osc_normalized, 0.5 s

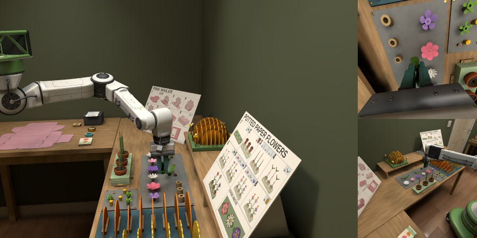R 524 -550 867, 3 1 -100, -47 88 -1, 15. Base. Camera -579 -1016 1445, 90 32 -29, 33 -94 -1

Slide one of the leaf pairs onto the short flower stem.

[0.047, 0.575, 0.417, 0.052, -0.083, -0.044, 0.72, 0.000, 0.000, 0.000]
